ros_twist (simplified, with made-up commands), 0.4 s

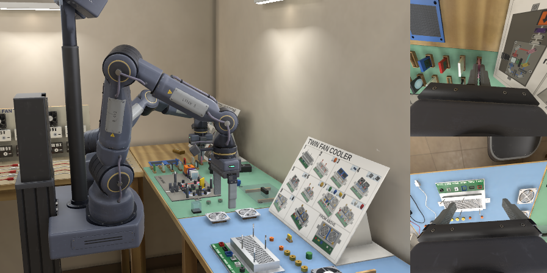R 360 -369 161, 0 0 -100, 0 100 0, 110. L 570 528 33, -1 0 -100, 100 -1 -1, 4. Base. Camera -68 -1518 605, 30 93 -21, 95 -31 0

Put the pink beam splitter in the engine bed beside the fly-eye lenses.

right_twist: {linear: {x: 0.000, y: 0.000, z: 0.000}, angular: {x: 0.00, y: 0.00, z: 0.00}}
right_gripper: {position: 0.110}
left_twist: {linear: {x: -0.010, y: -0.032, z: 0.141}, angular: {x: 0.00, y: 0.00, z: -0.08}}
left_gripper: {position: 0.000}
cmd_vel: {linear: {x: 0.000, y: 0.000}, angular: {z: 0.000}}
